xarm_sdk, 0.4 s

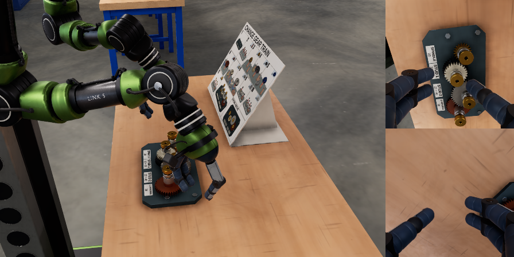R 391 -340 162, 0 0 -100, -72 69 0, 38, tips 0 -28 145, 12 27 146, -12 27 146. L 320 -7 164, 0 -1 -100, 98 -19 0, 40, tips 0 29 146, 12 -27 147, -12 -28 147. Base. Camera 327 -951 698, 8 84 -53, 99 -10 -2
right.set_servo_cartesian([390.8, -339.9, 162.3, -179.9, 0.1, -133.6])
right.set_gripper_position(254)
right.move_thumb(0.0, -28.1, 145.2)
right.move_index(11.5, 26.9, 146.2)
right.move_middle(-11.5, 26.7, 146.5)
left.set_servo_cartesian([319.5, -7.1, 164.2, 180.0, 0.5, 79.2])
left.set_gripper_position(267)
left.move_thumb(0.0, 28.9, 145.7)
left.move_index(11.5, -27.5, 147.0)
left.move_middle(-11.5, -28.2, 146.7)
base.move(0.0, 0.0, 0.0)

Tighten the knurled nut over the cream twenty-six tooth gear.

right.set_servo_cartesian([390.6, -339.5, 162.6, -179.9, 0.1, -133.6])
right.set_gripper_position(253)
right.move_thumb(0.0, -27.9, 145.2)
right.move_index(11.5, 26.2, 146.1)
right.move_middle(-11.5, 26.5, 146.4)
left.set_servo_cartesian([300.8, 51.7, 181.8, 179.9, 0.2, 88.0])
left.move_thumb(0.0, 29.1, 145.8)
left.move_index(11.5, -27.6, 146.9)
left.move_middle(-11.5, -28.4, 146.7)
